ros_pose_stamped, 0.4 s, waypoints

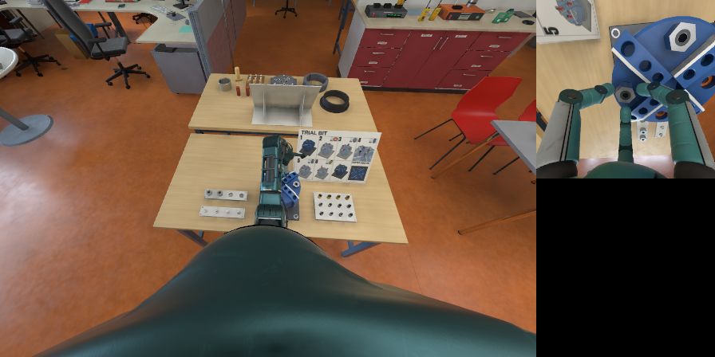R 585 -115 205, 0 0 -100, -72 69 0, 39, tips 0 -28 153, 24 14 153, -24 14 153. Camera 99 -7 917, 52 -5 -85, -9 -100 0
pose: {position: {x: 0.5853, y: -0.1149, z: 0.2046}, orientation: {x: 0.394, y: -0.919, z: 0.000, w: 0.003}}
gripper: {position: 0.0388}
thumb: {thumb_x: 0.0000, thumb_y: -0.0279, thumb_z: 0.1526}
index: {index_x: 0.0237, index_y: 0.0137, index_z: 0.1526}
middle: {middle_x: -0.0241, middle_y: 0.0139, middle_z: 0.1528}

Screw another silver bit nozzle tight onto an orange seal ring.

pose: {position: {x: 0.5859, y: -0.1152, z: 0.1977}, orientation: {x: 0.467, y: -0.884, z: 0.002, w: 0.000}}
gripper: {position: 0.0382}
thumb: {thumb_x: 0.0000, thumb_y: -0.0280, thumb_z: 0.1526}
index: {index_x: 0.0238, index_y: 0.0133, index_z: 0.1522}
middle: {middle_x: -0.0237, middle_y: 0.0137, middle_z: 0.1524}
